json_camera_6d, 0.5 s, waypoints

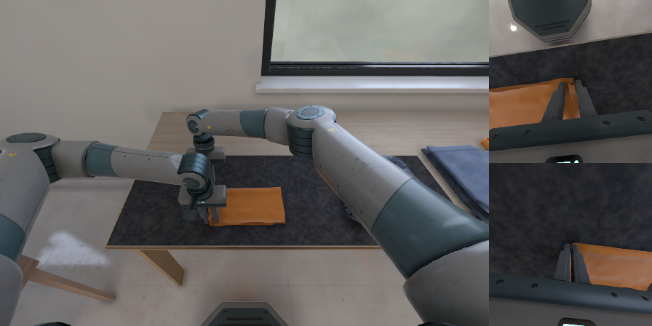R -125 98 760, 4 87 50, 100 -3 -2, 4. L -110 189 685, 4 66 75, -100 3 3, 23. Base. Head 0 49. Camera 657, 0 -66 -75
{"right": {"position": [-0.125, 0.098, 0.760], "rotation": [-0.004, -0.500, 0.866, 0.999, -0.035, -0.016], "gripper": 0.004}, "left": {"position": [-0.110, 0.189, 0.685], "rotation": [0.006, 0.752, -0.659, -0.999, 0.032, 0.028], "gripper": 0.023}, "base": [0.000, 0.000, 0.000], "head": [0.000, 0.851]}

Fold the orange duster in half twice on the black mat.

{"right": {"position": [-0.124, 0.099, 0.762], "rotation": [-0.003, -0.502, 0.865, 0.999, -0.034, -0.017], "gripper": 0.003}, "left": {"position": [-0.105, 0.190, 0.686], "rotation": [0.006, 0.752, -0.659, -0.999, 0.030, 0.025], "gripper": 0.013}, "base": [0.000, 0.000, 0.000], "head": [-0.001, 0.851]}
